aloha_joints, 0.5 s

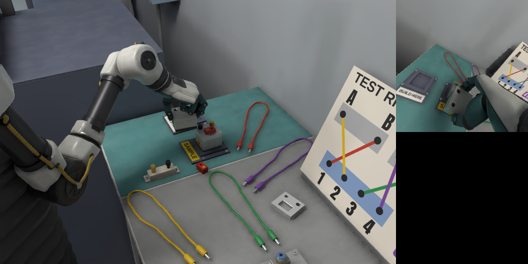R joints 12 1 107 -23 -89 49, 474 -301 133, 10 8 -99, 62 -79 0, 54, tips 15 13 124, 23 82 126, 6 82 126, -10 42 56, -22 42 51. Torso joints 430. Base. Camera -284 -684 717, 72 33 -61, 39 -92 -3
[0.215, 0.015, 1.865, -0.409, -1.559, 0.847, 0.57, 0.015, 0.013, 0.124, 0.023, 0.082, 0.126, 0.006, 0.082, 0.126, -0.010, 0.042, 0.056, -0.022, 0.042, 0.051, 0.430, 0.000, 0.000, 0.000]

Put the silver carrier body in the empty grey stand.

[0.517, -0.068, 1.304, -0.448, -1.277, 0.868, 0.41, 0.016, 0.040, 0.119, 0.023, 0.069, 0.123, 0.006, 0.069, 0.123, -0.011, 0.042, 0.057, -0.021, 0.041, 0.052, 0.430, 0.000, 0.000, 0.000]
